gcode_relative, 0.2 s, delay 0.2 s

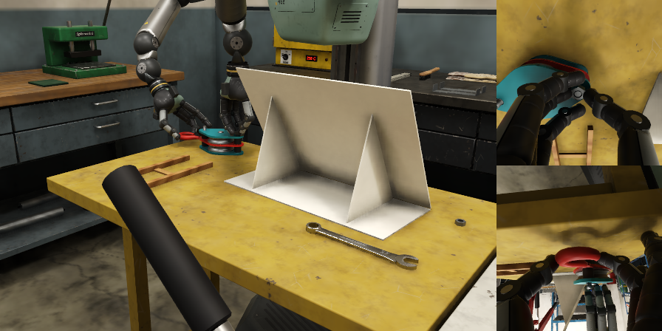R 383 -184 895, -24 64 -73, -94 -35 0, 45, tips 0 -33 144, 23 78 145, 0 30 146, -23 78 145. L 288 -22 932, 0 0 -100, -28 96 0, 12, tips 0 14 144, 23 -3 144, 0 -16 146, -23 3 144. Base. Camera 864 1138 1263, -44 -84 -32, -89 46 0

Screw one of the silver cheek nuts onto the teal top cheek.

T1 G91 G1 X0.0 Y0.0 Z0.0 A0.0 B0.0 C0.0 S29.8
T2 G91 G1 X-0.2 Y-0.4 Z0.1 A0.0 B-0.2 C-11.3 S0.0
T2 M100 (thumb) 0.0 0.5 1.1
